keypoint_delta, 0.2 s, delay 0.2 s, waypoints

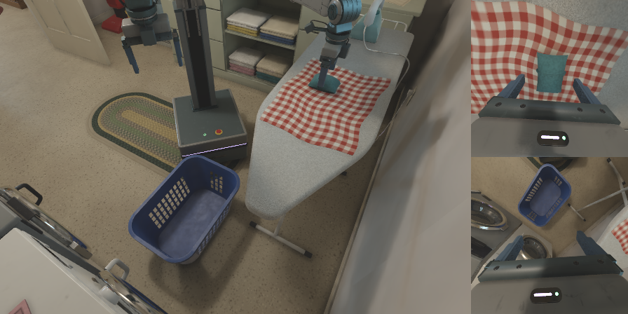R -229 396 652, 0 100 0, 97 0 23, 110. L 291 530 776, 0 100 0, 51 -1 86, 100. Camera 1469, -3 78 62, 100 4 0

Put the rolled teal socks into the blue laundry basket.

R500500500501500500501499500 L502531502497500499501498497
